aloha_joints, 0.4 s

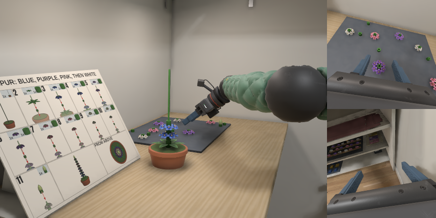R joints -35 -1 0 143 1 -50 -1, 454 -242 565, 84 0 -54, 0 -100 0, 110. L joints 88 32 -94 96 39 -68 -102, 964 76 822, 76 3 -65, 3 -100 0, 62. Torso joints 480. Base. Camera 492 1173 1082, 46 -87 -18, -88 -47 1
[1.527, 0.563, -1.637, 1.672, 0.675, -1.193, -1.788, 0.56, -0.616, -0.019, 0.008, 2.489, 0.010, -0.869, -0.025, 1.00, 0.480, 0.000, 0.000, 0.000]

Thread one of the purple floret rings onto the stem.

[1.516, 0.564, -1.642, 1.671, 0.659, -1.182, -1.784, 0.56, -0.616, -0.019, 0.008, 2.489, 0.010, -0.870, -0.025, 1.00, 0.480, 0.000, 0.000, 0.000]
